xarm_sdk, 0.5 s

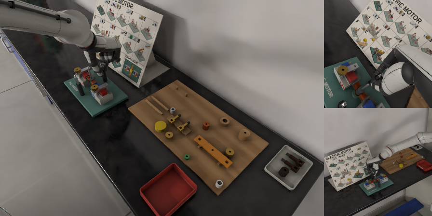R 726 181 84, 2 8 -100, 99 15 3, 3, tips 22 48 177, 23 80 178, 9 64 90, -14 61 80, -31 59 73. Base. Camera 216 -368 606, 60 33 -73, 47 -88 -1
arm.set_servo_cartesian([726.4, 181.2, 83.6, 178.0, -4.2, 98.7])
arm.set_gripper_position(16)
arm.move_thumb(22.1, 48.4, 176.6)
arm.move_index(22.6, 80.3, 178.4)
arm.move_middle(9.2, 64.3, 89.5)
arm.move_ring(-14.1, 60.9, 79.6)
arm.move_little(-31.0, 59.1, 72.6)
base.move(0.0, 0.0, 0.0)

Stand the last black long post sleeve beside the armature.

arm.set_servo_cartesian([727.1, 181.3, 70.6, 177.9, -4.2, 99.0])
arm.set_gripper_position(0)
arm.move_thumb(23.8, 63.3, 172.1)
arm.move_index(24.7, 66.6, 173.5)
arm.move_middle(9.2, 64.2, 89.2)
arm.move_ring(-14.6, 60.8, 79.4)
arm.move_little(-30.4, 58.8, 72.9)
base.move(0.0, -0.1, 0.0)
